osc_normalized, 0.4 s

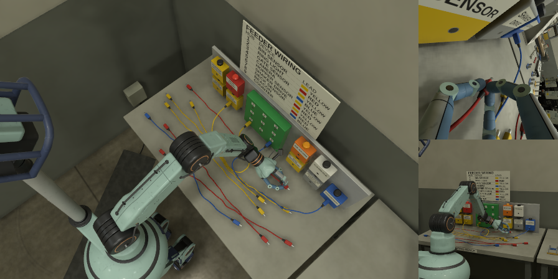R 530 -345 38, 5 -86 -50, -85 -30 43, 6, tips 0 -14 145, 5 3 141, -11 9 145. Base. Camera 96 -373 1343, 28 28 -92, 63 -78 -5

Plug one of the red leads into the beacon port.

[-0.001, -0.004, 0.190, 0.000, 0.000, 0.000, 1.00, 0.000, 0.000, 0.000, 0.000, 0.000, 0.000, -0.002, -0.009, -0.006, 0.000, 0.000, 0.000]
